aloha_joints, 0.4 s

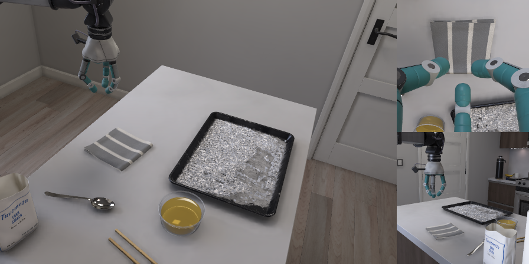R joints -21 93 106 1 -90 -29, 645 234 1109, 0 1 -100, 64 77 0, 25, tips 0 -24 146, 16 9 146, -16 9 146. Torso joints 875. Camera 1154 -498 1612, -23 78 -59, 93 36 11
[-0.370, 0.093, 0.106, 0.009, -1.571, -0.501, 0.18, 0.000, -0.024, 0.146, 0.016, 0.009, 0.146, -0.016, 0.009, 0.146, 0.875]

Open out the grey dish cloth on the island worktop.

[-0.371, 0.093, 0.106, 0.009, -1.571, -0.501, 0.00, 0.000, -0.006, 0.139, -0.004, -0.002, 0.134, 0.004, -0.002, 0.134, 0.827]
